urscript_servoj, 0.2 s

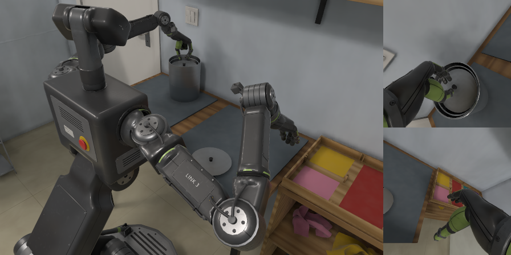R joints 112 105 -77 132 -97 92 -138, 312 -428 1070, 0 0 -100, 96 -29 0, 96, tips 15 -12 123, 21 106 124, 4 106 125, -13 107 122, -28 104 102. L joints 98 35 -88 52 95 -63 -7, 683 269 1029, 0 0 -100, -92 39 0, 20, tips 15 -30 124, 24 -64 125, 6 -64 125, -10 -40 66, -22 -39 60. Torso joints 380. Base. Camera -352 -688 1611, 61 53 -59, 66 -75 2
servoj([1.9531, 1.8265, -1.3410, 2.3086, -1.6843, 1.6097, -2.4103]) # right
rq_move(0) # right
set_thumb([0.015, -0.012, 0.123]) # right
set_index([0.021, 0.106, 0.124]) # right
set_middle([0.004, 0.106, 0.125]) # right
set_ring([-0.013, 0.107, 0.122]) # right
set_little([-0.028, 0.104, 0.102]) # right
servoj([1.7092, 0.6176, -1.5279, 0.8994, 1.6622, -1.0915, -0.1239]) # left
rq_move(203) # left
set_thumb([0.015, -0.030, 0.124]) # left
set_index([0.024, -0.064, 0.125]) # left
set_middle([0.006, -0.064, 0.125]) # left
set_ring([-0.010, -0.040, 0.066]) # left
set_little([-0.022, -0.039, 0.060]) # left
set_torso([0.380])
set_base([0.000, 0.000, 0.0000])

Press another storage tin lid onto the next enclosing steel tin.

servoj([1.7494, 0.6301, -1.5124, 0.9257, 1.6602, -1.1436, -0.1104]) # left
rq_move(204) # left
set_middle([0.007, -0.064, 0.125]) # left
set_little([-0.021, -0.039, 0.060]) # left
set_base([0.000, 0.000, 0.0001])
